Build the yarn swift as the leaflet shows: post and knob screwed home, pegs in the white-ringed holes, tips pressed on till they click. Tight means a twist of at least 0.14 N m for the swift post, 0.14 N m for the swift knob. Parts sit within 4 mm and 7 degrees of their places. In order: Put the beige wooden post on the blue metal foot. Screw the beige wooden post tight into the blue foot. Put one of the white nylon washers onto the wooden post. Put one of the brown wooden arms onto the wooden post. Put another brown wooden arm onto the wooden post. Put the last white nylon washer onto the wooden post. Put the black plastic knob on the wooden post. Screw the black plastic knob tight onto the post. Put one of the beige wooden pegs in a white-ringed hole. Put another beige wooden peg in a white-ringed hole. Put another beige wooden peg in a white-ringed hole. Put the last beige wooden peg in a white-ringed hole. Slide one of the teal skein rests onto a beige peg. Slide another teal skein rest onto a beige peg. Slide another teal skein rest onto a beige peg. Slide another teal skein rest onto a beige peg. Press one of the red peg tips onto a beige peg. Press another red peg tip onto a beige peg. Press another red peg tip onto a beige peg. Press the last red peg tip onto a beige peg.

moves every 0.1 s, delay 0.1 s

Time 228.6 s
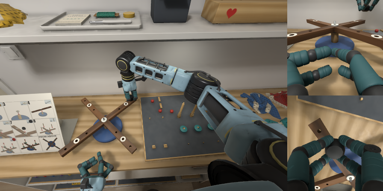C546 R481619360504600501536500407007t519490629i519513630m481509629r481487631e550568325 L450635295492501600600504508000t501500632i519487605m481487606r481513605e459604168 E476546

R457496469500481501500
R458496468500481501500e469495496
R458496467500482500500
R458496465500483500500
R459497464500483500500
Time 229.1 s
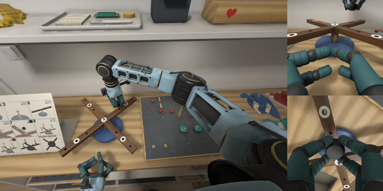C546 R463618347503600502560500420007t519490629i519513630m481509629r481487631e538567324 L450635295492501600600504508000t501500632i519487605m481487606r481513605e459604168 E476546

R462497466500484500500
R466497469500486501500
R474497475500489501500
R482498482500492501500
hold
